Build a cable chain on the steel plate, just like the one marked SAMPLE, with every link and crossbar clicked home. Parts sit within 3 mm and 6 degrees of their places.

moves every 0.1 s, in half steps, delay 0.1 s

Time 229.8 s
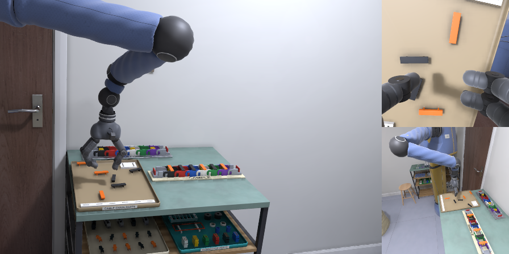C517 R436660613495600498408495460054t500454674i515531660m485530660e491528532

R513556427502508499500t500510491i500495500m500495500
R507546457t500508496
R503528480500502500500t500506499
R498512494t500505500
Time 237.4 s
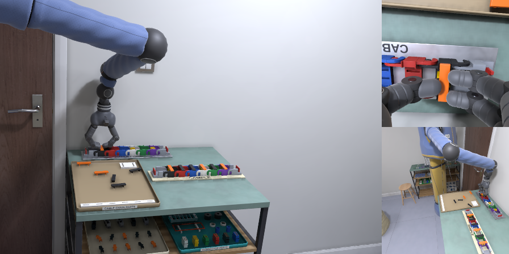C517 R417672699496600501405496468007t500483659i515512659m485512660e471542613

R496512498
R497512500
R497512500
hold
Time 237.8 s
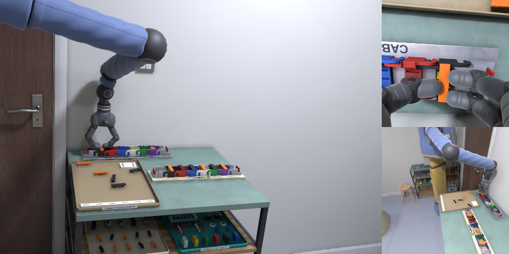C517 R417673699496600501405497468007t500483658i515513659m485512659e471543614

hold
R497506500t500503499i500499500m500498500
R497502500t500500501i500499500m500499500
R497500500t500498500i500501500m500501500
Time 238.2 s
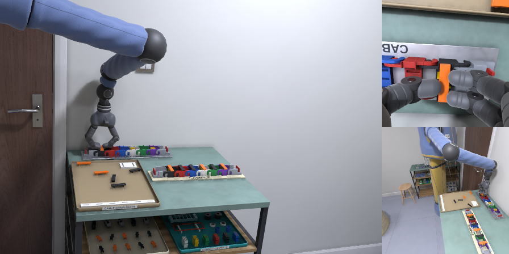C517 R417673699496600501405497468007t500483658i515513659m485513659e471543614

R496498501t500497500i500503500m500503500
R496494501500500500500t500495500i500505500m500505500
R496488498t500495500i500508501m500509501
R500480490i500507501m500508501
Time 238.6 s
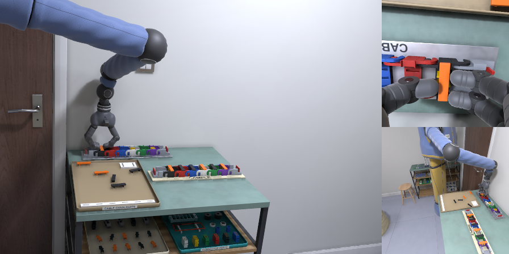C517 R417673699496600501405496468015t500479658i515516658m485516659e471543614

R505476481500502500500e512484486
R512480460500504500500i500502501
R522488440500506500500
R534496413498508501500
